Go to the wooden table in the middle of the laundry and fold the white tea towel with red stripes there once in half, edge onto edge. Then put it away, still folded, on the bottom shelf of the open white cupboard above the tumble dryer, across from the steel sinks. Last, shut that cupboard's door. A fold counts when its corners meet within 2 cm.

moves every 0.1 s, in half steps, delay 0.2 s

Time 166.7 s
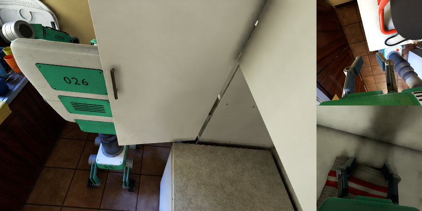C549 R707726448571571498497500400074e587668436 L366711528500600500600500493036e335612463

hold
R498510499499500502504
hold
R499510497501500503504
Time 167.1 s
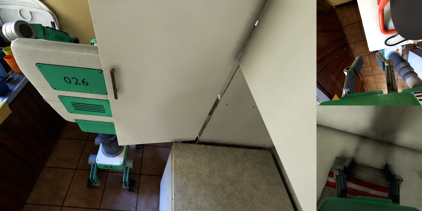C549 R707726448570571498497500400082e587670436 L366711528500600500600500493036e335612463

R499510497
hold
hold
hold
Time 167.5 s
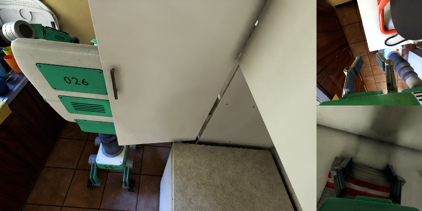C549 R708726449570571498497500400087e588671436 L366711528500600500600500493036e335612463

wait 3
R499498497500500500500
R499496497
R499486497
R496476495
R496470484
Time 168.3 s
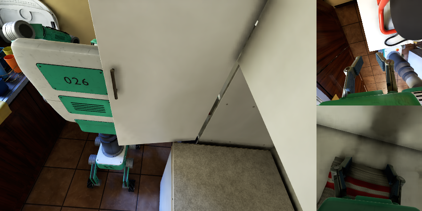C549 R708726449570571498497500400088e588671436 L366711528500600500600500493036e335612463

R493474468
R492486461499504502500
R494494462499508502500
R497498477
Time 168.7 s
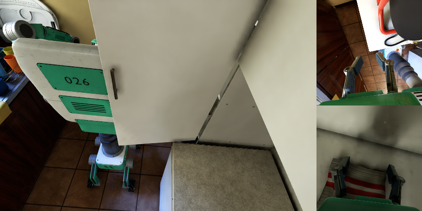C549 R708722446570571498497500400091e587668434 L366711529500600500600500493036e335612463

hold
hold
R495494497
hold
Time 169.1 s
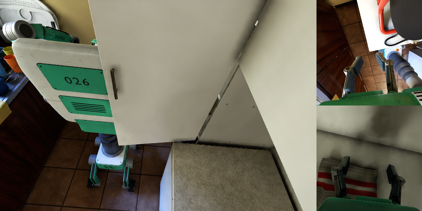C549 R708722441569572495493500400091e587667433 L366711528500600500600500493036e334612463

hold
R499486511500500500484
R501474522502500501468
R502466529
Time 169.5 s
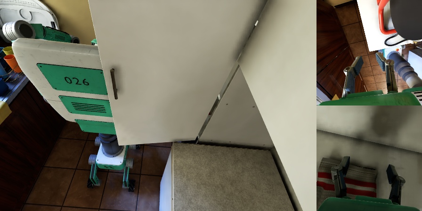C549 R708722441569572495493500400091e587667433 L366711528500600500600500493036e334612463

R499470525
R498480515
hold
hold
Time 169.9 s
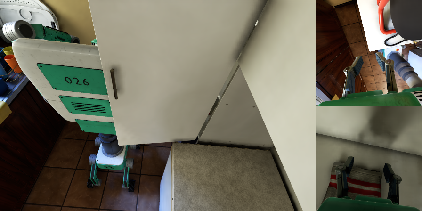C549 R709717446569572495493500400063e587669436 L366711529500600500600500493036e334612463

hold
hold
hold
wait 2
R495494497
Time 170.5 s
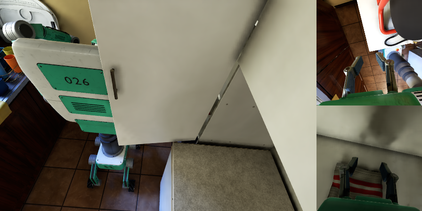C549 R709716447569572496493500400059e587670436 L366711528500600500600500493036e334612463

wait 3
B500503500
B499513500
B499528500
B498543500
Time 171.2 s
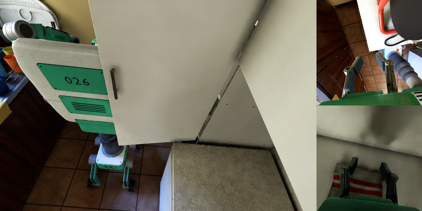C549 R709716447569572496493500400059e587669436 L366711528500600500600500493036e334612463

B497555500
R474478501499500497500 B497562500
B497563499
R485498503 B497560499
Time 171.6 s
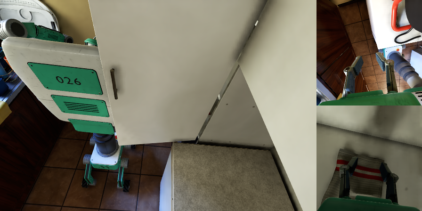C549 R695717447569573496493500400059e571666436 L351711529499600500600501493036e317612463

R496512500 B497554500
B498545500
R507510495 B499533500
R511508497 B499519500
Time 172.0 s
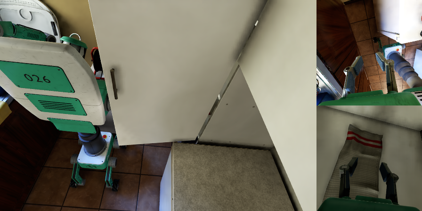C549 R666714447569572495493500400059e545667437 L324711529501600500600499493036e293612464

R511508497 B496509500
B488510500
B476519500
B465530500
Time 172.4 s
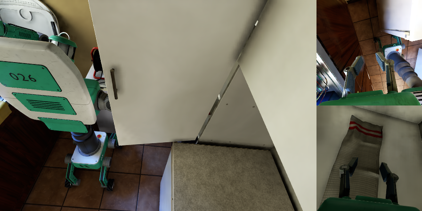C549 R656715447569572495493500400059e537671436 L314711529501600500600499493036e284612464

B458537500
B456539500
B459535500
B466527500
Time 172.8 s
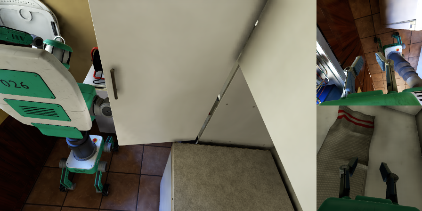C549 R649718434568573495493500400059e525668424 L306710517499600500600501493036e272612452

B478516500
B490505500
hold
hold
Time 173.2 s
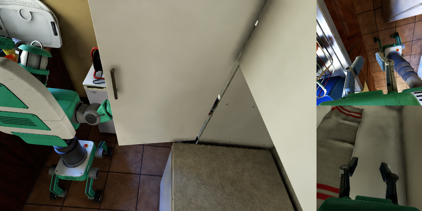C549 R632714421570572495493500400059e512669411 L289711503501600500600499493036e259612439

hold
hold
hold
hold
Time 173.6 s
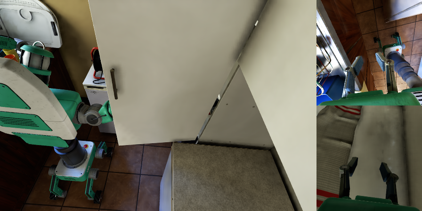C549 R635717421569573495493500400059e513670411 L293711503500600500600500493036e261612438

hold
hold
hold
R478496506501500498500
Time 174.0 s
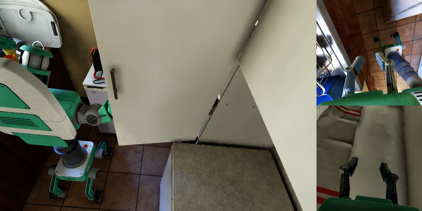C549 R634716421569572495493500400059e512669411 L291711503500600500600500493036e259612438

R455492514499500497500
R431484520499500495500
R418486522499500495500
R411488523500500496500
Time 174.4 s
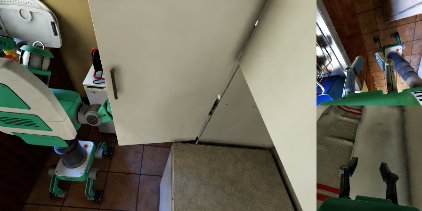C549 R630716423570572495493500400059e509661412 L292711503500600500600500493036e260612438

R413492524500500496500
R414492525500500496500
R416492526500500496500
R417492524500500496500
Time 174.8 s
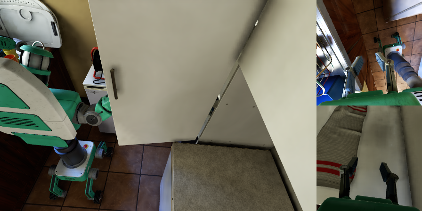C549 R613714427573568495493500400059e496641420 L291711503500600500600500493036e260612438

R417492524499500497500
R431494520499500497500
R447494516
R473498507
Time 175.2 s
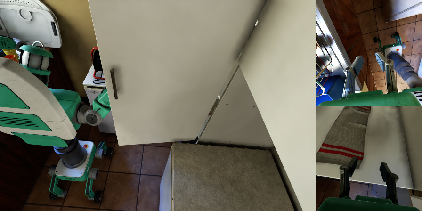C549 R596713432576565495493500400059e483632432 L291711503500600500600500493036e260612438

R490498501500500500500
hold
hold
hold
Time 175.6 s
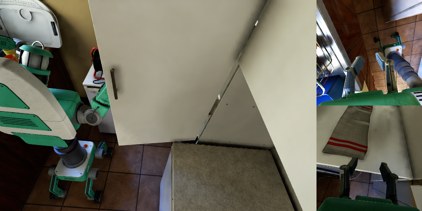C549 R589712435577564495493500400059e477630437 L291711503500600500600500493036e260612438

hold
R485502498500500493500
R469508498498500483500
R453516498498500476500
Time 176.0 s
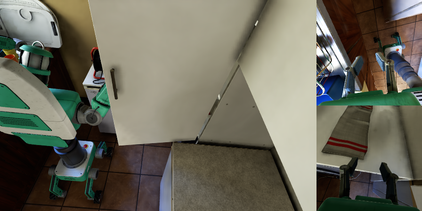C549 R589713435577564495493500400059e477630437 L291711503500600500600500493036e260612438

R446520497497500468500e459560617
R453532494498500467500e467584617
R466542492498500467500e483608610
R482554492497500468500e498630596
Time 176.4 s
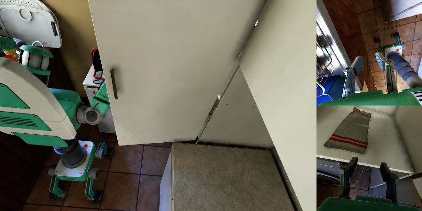C549 R580717434587548494493500400059e470637455 L291711503500600500600500493036e260612438

R492560491497500466500e507642580
R497564489497502466500
R497562489497502468500
R497552494497500473500
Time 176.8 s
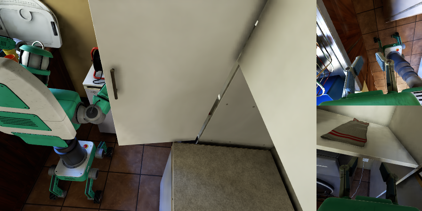C549 R577729433596527494493500400059e468661474 L291711503500600500600500493036e260612438

R495538493499500478500
R496518495
R497504498500500496500
hold
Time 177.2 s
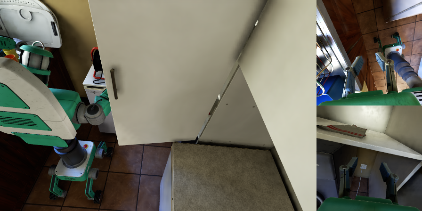C549 R576739432599509493493500400059e469687482 L291711503500600500600500493036e260612438

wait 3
R499496497
hold
hold
R498496499
hold
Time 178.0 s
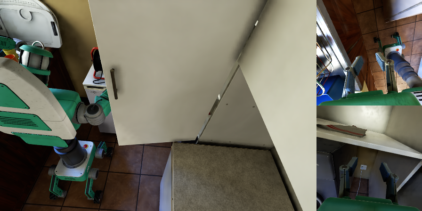C549 R576740432599508493493500400059e468690482 L291711503500600500600500493036e260612438

hold
R498498499502500501500
R497500501507502504500
R494508503516506509500
R488516509526512515500e494466499
R482524515536516521500e489456499
R474530525545522526500e486442497
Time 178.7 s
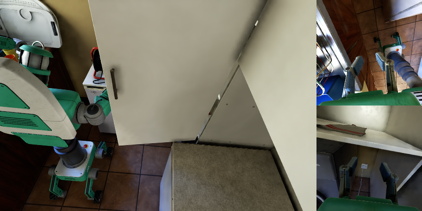C549 R576741432599512492491505401059e469687482 L291711503500600500600500493036e260612438

R465534533554528531500e488426489
R455534543558532536500e484416484
R442530552561534539500e481408477
R429520560560538544500e478402469
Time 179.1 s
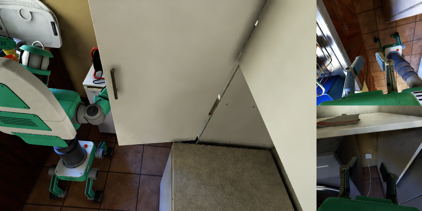C549 R571748437593533484473532409059e466675481 L291711503500600500600500493036e260612438

R415510569561542546500e478398462
R406496571556546548500
R401480568548546548500
R397468559541544549500e481408436
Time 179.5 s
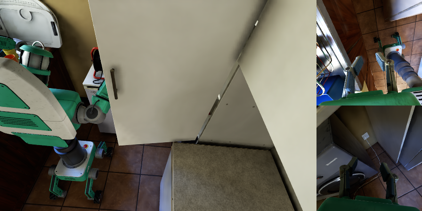C549 R557753449573566483439552440059e462655475 L291711503500600500600500493036e260612438

R396460544530542547500e486418432
R401456524520540546500e491432435
R408456507510536543500e497446441
R418460494503530539500e501458445
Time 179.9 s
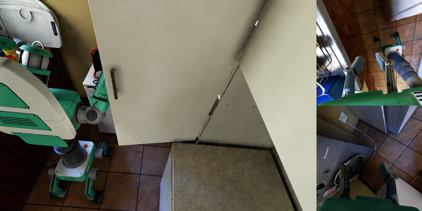C549 R536748462542590487410538478059e457636462 L291711503500600500600500493036e260612438

R429464487499526534500e503468454
R443468483498522529500e506478465
R456472484494516522500e507484472
R469480487496510516500
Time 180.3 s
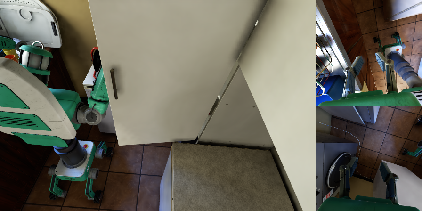C549 R519740462513598485401513501059e456626451 L291711503500600500600500493036e260612438

R482488492497506510500
hold
hold
hold
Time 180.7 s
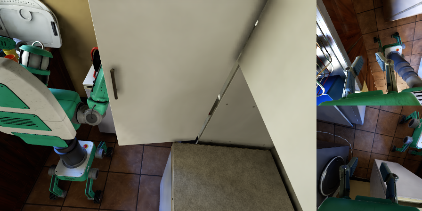C549 R512736459500598482400502509059e457623446 L291711503500600500600500493036e260612438

hold
hold
R492496502
R479496516502500501500e498496496
R457496535503500502500e492492493
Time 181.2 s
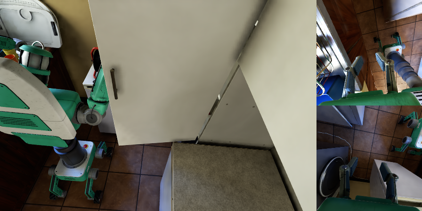C549 R512736459500598481400501510059e457623446 L291711503500600500600500493036e260612438

R436494551507502504500e487488490
R412490565509502505500e479486488
R392486572508502507500e475482483
R374480575508500507500e471480481
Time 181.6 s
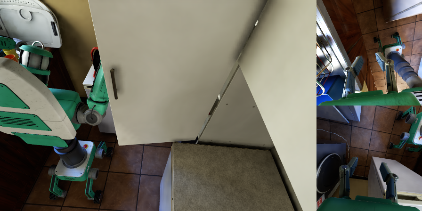C549 R503736468497599484401499510059e455621445 L291711503500600500600500493036e260612438

R358474571509500505500e468478475
R347466562507500504500e466476471
R342462550506498501500e465476468
R344460535506498501500e466478467
